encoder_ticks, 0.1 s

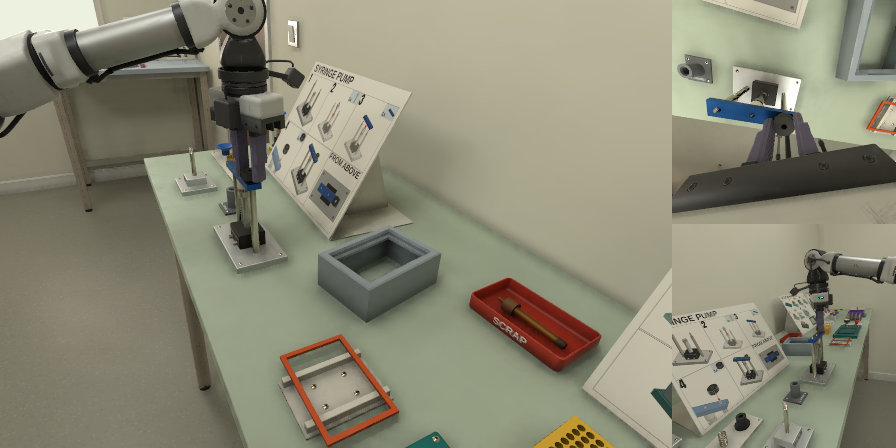R joints -98 108 72 97 69 105 -37, 572 346 162, 0 0 -100, 53 -85 0, 26. Torso joints 577. Base. Camera 483 -264 397, 32 82 -48, 94 -34 3
933,3277,2862,3149,2835,3244,1633,26,577,0,0,2048

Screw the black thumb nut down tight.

935,3270,2856,3150,2839,3251,1942,0,576,0,0,2048
